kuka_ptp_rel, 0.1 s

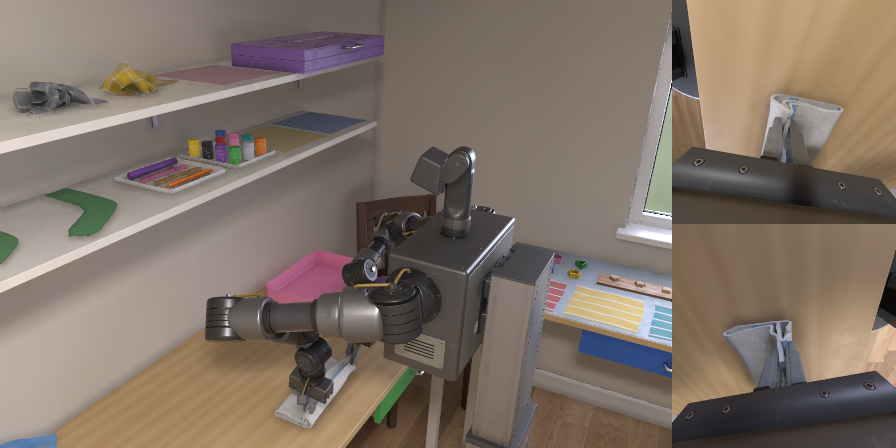R joints 70 28 -107 120 -63 -36 79, 383 -135 55, 14 18 -97, -99 -7 -15, 7. L joints 80 19 -124 122 -52 -38 97, 370 117 52, 16 -17 -97, 99 7 15, 7. Torso joints 790. Base. Camera -364 1251 1152, 47 -80 -38, -86 -51 2

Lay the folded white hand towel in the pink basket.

R: PTP_REL {A1 1.35, A2 -0.49, A3 0.33, A4 0.17, A5 -1.10, A6 0.12, A7 0.99}
R: GRIP(5.8)
L: PTP_REL {A1 1.09, A2 0.59, A3 0.50, A4 0.65, A5 -0.35, A6 -0.25, A7 -0.12}
L: GRIP(5.7)
